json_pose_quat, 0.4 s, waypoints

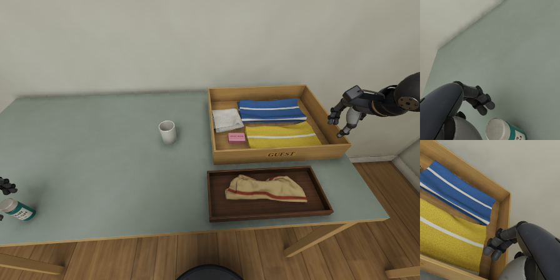R 518 -387 194, 0 1 -100, 99 -12 0, 40, tips 15 20 124, 24 74 125, 7 75 125, -10 40 66, -21 39 59. L 323 565 95, 0 0 -100, -95 -32 0, 62, tips 15 -9 125, 24 -86 126, 6 -85 125, -10 -41 66, -22 -39 59. Base. Head 0 49. Camera 128 0 579, 66 0 -75, 0 -100 0
{"right": {"position": [0.518, -0.387, 0.194], "rotation": [0.003, -0.747, -0.665, -0.001], "gripper": 0.040, "thumb": [0.015, 0.020, 0.124], "index": [0.024, 0.074, 0.125], "middle": [0.007, 0.075, 0.125], "ring": [-0.010, 0.040, 0.066], "little": [-0.021, 0.039, 0.059]}, "left": {"position": [0.323, 0.565, 0.095], "rotation": [0.001, -0.811, 0.585, -0.002], "gripper": 0.062, "thumb": [0.015, -0.009, 0.125], "index": [0.024, -0.086, 0.126], "middle": [0.006, -0.085, 0.125], "ring": [-0.010, -0.041, 0.066], "little": [-0.022, -0.039, 0.059]}, "base": [0.000, 0.000, 0.000], "head": [-0.001, 0.850]}

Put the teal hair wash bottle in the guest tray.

{"right": {"gripper": 0.039, "middle": [0.006, 0.074, 0.126]}, "left": {"position": [0.323, 0.566, 0.059], "thumb": [0.015, -0.008, 0.125], "index": [0.024, -0.085, 0.126], "ring": [-0.010, -0.040, 0.066], "little": [-0.021, -0.039, 0.059]}}
